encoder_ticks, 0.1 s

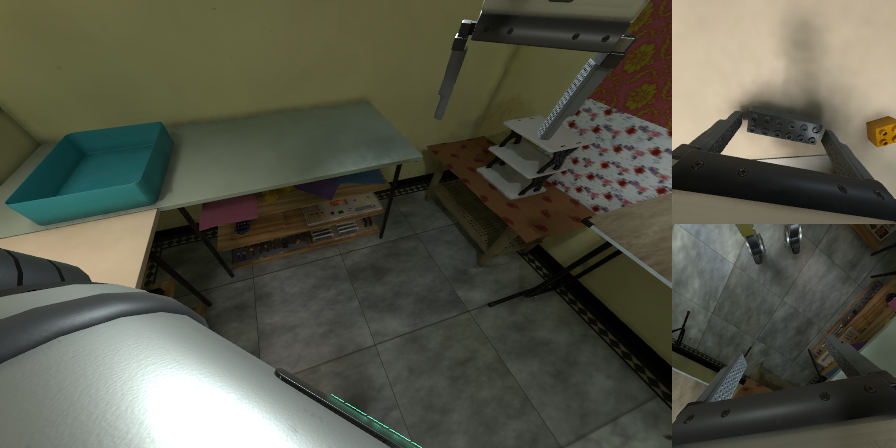R joints 104 12 -71 77 -81 114 -110, 444 -24 1219, 0 0 -100, 0 100 0, 110. L joints 105 135 -133 54 -79 58 -59, -114 690 806, 0 0 -100, 35 -94 0, 110. Torso joints 477. Base. Head 25 50. Camera 110 33 1346, 58 27 -77, 42 -91 0
3230,2179,1240,2925,1131,3344,794,110,3247,3580,531,2660,1148,2705,1374,110,477,0,0,2048,2333,2617

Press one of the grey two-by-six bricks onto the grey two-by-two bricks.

3230,2179,1240,2925,1131,3344,794,110,3258,3579,521,2652,1147,2701,1371,110,477,0,0,2048,2333,2617
